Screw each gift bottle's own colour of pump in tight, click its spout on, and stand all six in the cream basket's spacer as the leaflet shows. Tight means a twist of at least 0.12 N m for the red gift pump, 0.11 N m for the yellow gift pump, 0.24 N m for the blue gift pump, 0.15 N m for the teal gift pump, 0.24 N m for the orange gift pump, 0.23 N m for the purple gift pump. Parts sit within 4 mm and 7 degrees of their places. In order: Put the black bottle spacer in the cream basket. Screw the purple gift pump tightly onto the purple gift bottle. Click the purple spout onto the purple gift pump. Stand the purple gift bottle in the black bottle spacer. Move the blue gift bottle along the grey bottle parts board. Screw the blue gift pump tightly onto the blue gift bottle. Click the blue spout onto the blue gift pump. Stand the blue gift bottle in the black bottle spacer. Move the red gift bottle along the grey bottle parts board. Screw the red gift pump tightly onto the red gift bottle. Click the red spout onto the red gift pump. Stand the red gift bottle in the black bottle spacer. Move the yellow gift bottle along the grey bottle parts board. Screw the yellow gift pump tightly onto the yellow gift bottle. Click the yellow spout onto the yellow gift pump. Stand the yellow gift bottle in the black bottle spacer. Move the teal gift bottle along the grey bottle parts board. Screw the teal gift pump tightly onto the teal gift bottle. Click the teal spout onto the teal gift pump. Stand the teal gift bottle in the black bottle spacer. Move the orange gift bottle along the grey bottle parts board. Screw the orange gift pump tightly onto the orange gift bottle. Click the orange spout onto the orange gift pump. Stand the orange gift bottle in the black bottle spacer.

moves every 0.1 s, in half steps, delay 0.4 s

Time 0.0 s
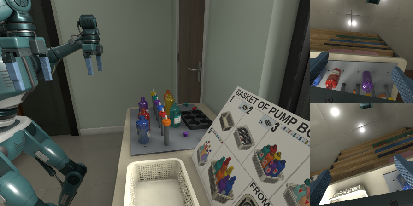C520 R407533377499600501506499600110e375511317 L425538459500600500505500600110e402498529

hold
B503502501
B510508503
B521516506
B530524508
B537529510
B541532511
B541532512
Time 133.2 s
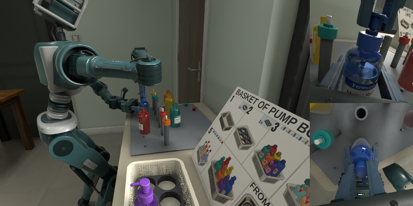C520 R477576474501600499480499402019e490531401 L482591473591500458458499409052e394586560

R500500500
R500498500
R500494500
hold
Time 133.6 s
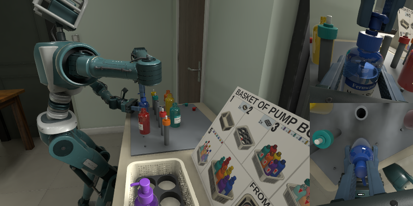C520 R477576474501600499480499402019e490531401 L482591473591500458458499409052e394586560

R500494500
hold
hold
hold
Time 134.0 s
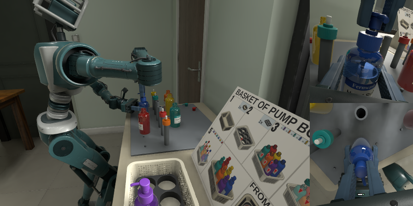C520 R477575474500600499480499402019e490531401 L482591473591500458458499409052e394586560

R500498500
R500502500500500500523
hold
hold
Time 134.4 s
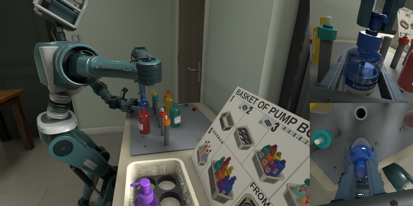C520 R477575474500600499480499402019e490531401 L482591473591500458458499409052e394586560

hold
hold
hold
hold
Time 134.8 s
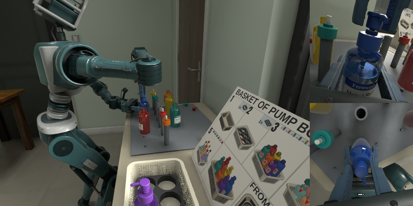C520 R477575474501600499480499402035e490531401 L481591473591500458458500409052e394586560

R500506500
R500510500
R500518500
R499522503
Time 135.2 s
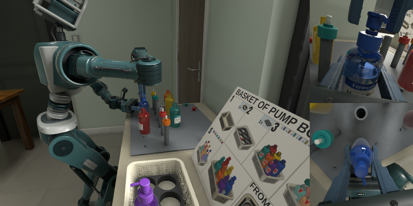C520 R477575474501600499480499402042e490531401 L481591473591500458458499409052e394586560

R501522502
R501518502
R501514502
R501510502
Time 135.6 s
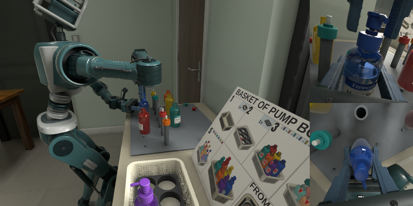C520 R477578474500600499480499402042e490531401 L481591473591500458458499409052e394586560

hold
hold
hold
R501500497
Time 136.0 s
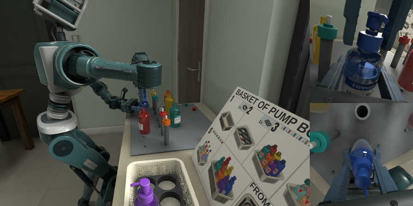C520 R477582475500600499480499402042e490533401 L481591473591500458458499409052e394586560

R500500496500500500460
R500500496500500500460
R501500497500500500461
hold
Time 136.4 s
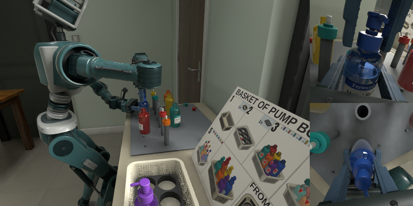C520 R477582475500600499480499402042e490533401 L481591473591500458458499409052e394586560

L500500500500500500528
hold
hold
hold
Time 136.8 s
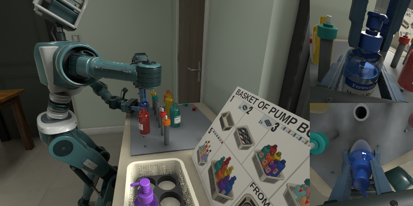C520 R477582474500600499480499402031e490533401 L482591473591501458458500409052e394586560

hold
hold
R500498500
R500488500
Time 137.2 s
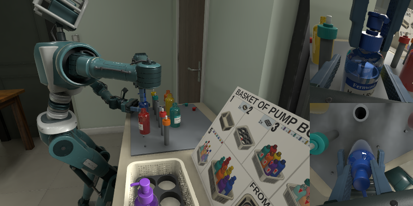C520 R477582474500600499480499402031e490533400 L482591473591501458458500409070e394586560

R500474500
R500456500
R500440500
R500426500500498500500
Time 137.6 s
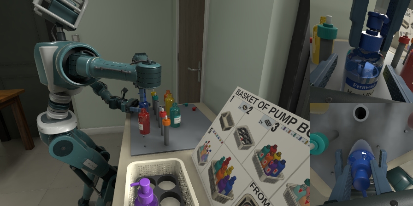C520 R477582474500600499480499402031e490533400 L482591473591501458458500409080e394586560

R501414497e506464508
R502408495500498500500
R503406492500498500500e500452504
R505416478500496500500e491452487
